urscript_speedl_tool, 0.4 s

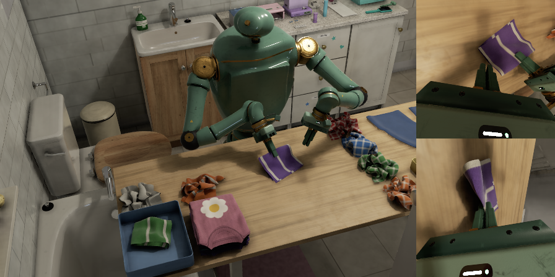R 195 1189 1385, 38 71 -59, 39 -70 -60, 4. L 330 1148 1402, -39 90 -20, -92 -35 19, 4. Base. Camera 1243, -4 62 79, 100 7 0

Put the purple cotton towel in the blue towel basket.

speedl(in_tool([-0.015, 0.103, -0.041, 0.17, -0.08, 0.08]), a=5) # right
rq_move(246) # right
speedl(in_tool([-0.021, -0.032, -0.132, 0.10, -0.02, 0.45]), a=5) # left
rq_move(239) # left
set_base([0.000, 0.000, 0.000])
